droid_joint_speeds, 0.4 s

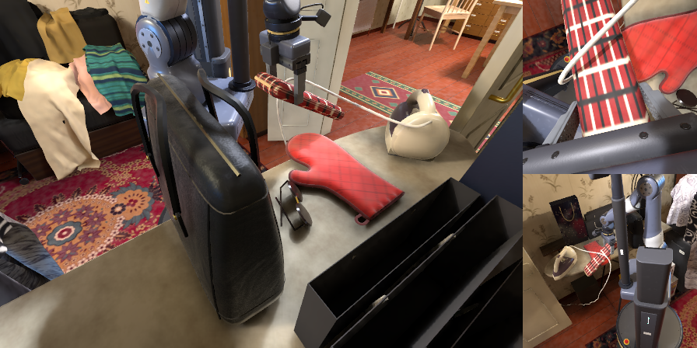R joints -72 12 114 7 51 114, 139 305 1004, -7 8 -99, 72 69 1, 85. Torso joints 530. Camera 697 341 1277, -71 -12 -70, -16 99 -1

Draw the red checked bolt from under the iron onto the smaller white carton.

[0.34, -0.40, 0.03, -0.37, 0.50, -0.13, 0.31, 0.000]
